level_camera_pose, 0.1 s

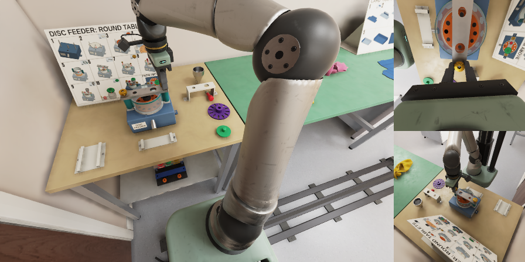R -121 327 475, 0 100 0, -42 0 91, 25. Base. Camera 485, 0 79 62, 100 0 0
R470582369500600500458500591025 B500500500

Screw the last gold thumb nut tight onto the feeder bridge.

R470582369501600500502500600000
